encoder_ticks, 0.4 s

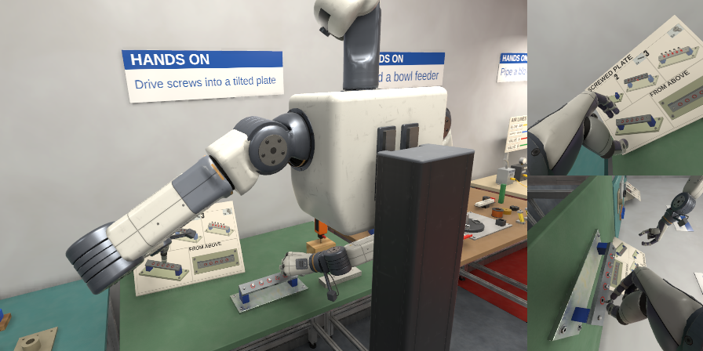R joints 7 27 -75 98 -61 -39 30, 388 3 87, 81 -12 -58, 25 96 16, 1, tips 15 35 124, 16 58 125, 6 44 71, -10 41 62, -22 39 57. L joints 5 62 -31 97 -1 -18 65, 559 397 194, 42 -3 -91, -90 7 -42, 50, tips 15 -14 124, 23 -79 126, 6 -79 125, -10 -40 66, -21 -39 59. Torso joints 930. Base. Camera -455 463 701, 88 -40 -26, -43 -90 -5
2133,2359,1196,3166,1360,1605,2386,1,15,35,124,16,58,125,6,44,71,-10,41,62,-22,39,57,2099,2752,1692,3152,2035,1840,2786,50,15,-14,124,23,-79,126,6,-79,125,-10,-40,66,-21,-39,59,930,0,0,2048

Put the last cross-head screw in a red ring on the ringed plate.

2123,2341,1202,3144,1308,1592,2417,0,15,37,123,16,56,125,6,44,71,-10,41,63,-21,39,57,2100,2752,1692,3152,2035,1840,2786,50,15,-14,124,23,-79,126,6,-79,125,-10,-40,65,-21,-39,59,930,0,0,2048
